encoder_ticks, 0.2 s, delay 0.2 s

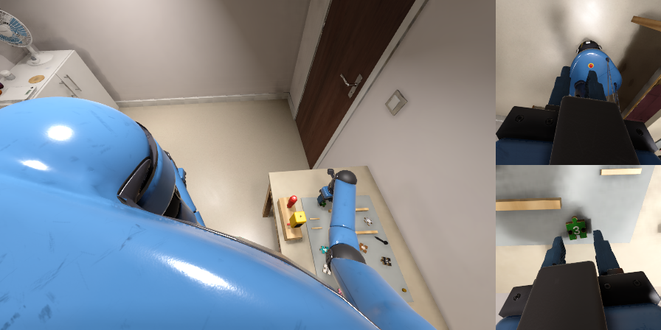R joints -10 23 62 0 -85 148, 560 -131 58, 0 0 -100, -68 74 0, 44. L joints 62 -8 122 0 -113 -22, 219 471 170, 0 0 -100, 64 -77 0, 26. Torso joints 802. Base. Camera 88 35 912, 45 27 -85, 52 -86 0
1934,2306,2759,2048,1082,3727,44,2748,1954,3431,2049,760,1802,26,802,0,0,2048

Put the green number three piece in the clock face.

1939,2314,2704,2048,1130,3721,44,2748,1953,3431,2049,760,1802,26,802,0,0,2048
